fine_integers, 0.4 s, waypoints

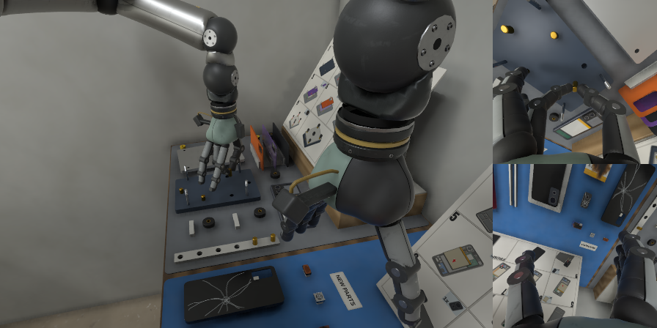R 398 -220 193, 0 0 -100, 0 100 0, 126, tips 0 -75 145, 23 74 147, 0 74 147, -23 74 147. L 498 212 61, 0 0 -100, 95 30 0, 4, tips 0 12 144, 23 -78 145, 0 -10 146, -23 -86 142. Base. Camera 188 -349 464, 46 71 -53, 82 -57 -5
39804,-22020,19294,1,-31394,-20,12610,0,-7534,14507,2303,7366,14673,0,7366,14673,-2303,7366,14673,49757,21197,6087,-18596,-25321,15,436,0,1199,14416,2303,-7768,14473,0,-1006,14605,-2303,-8576,14209,0,0,0

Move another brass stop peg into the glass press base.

39796,-21964,19323,0,-31390,-13,12610,0,-7528,14510,2303,7360,14675,0,7360,14675,-2303,7360,14675,50865,23288,4709,-15613,-27308,-94,0,0,159,13956,2303,-7805,14467,0,642,13836,-2303,-8933,13932,1,2,-2
